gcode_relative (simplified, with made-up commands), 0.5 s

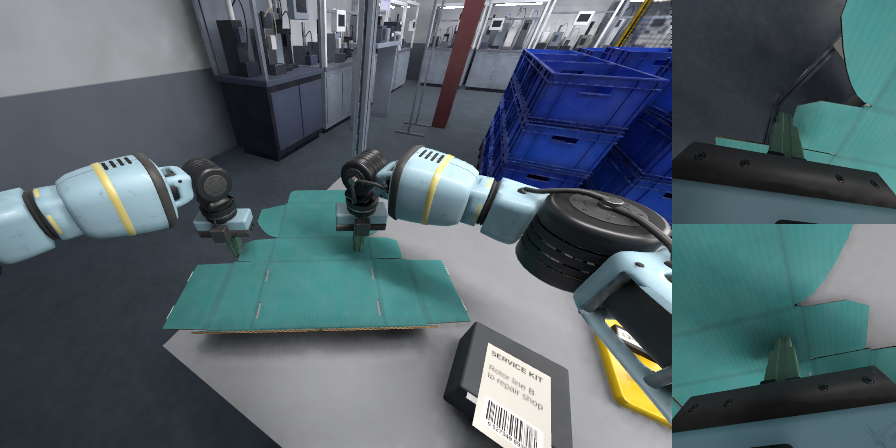R 614 -55 15, 1 0 -100, 2 -100 0, 0. L 605 250 2, 0 0 -100, 4 -100 0, 0. Base. Head 0 41. Camera 222 1 431, 75 0 -66, 0 -100 0

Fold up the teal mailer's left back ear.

T2 G91 G1 X1.0 Y-2.4 Z20.4 A-3.1 B-0.1 C-0.1 S0.0
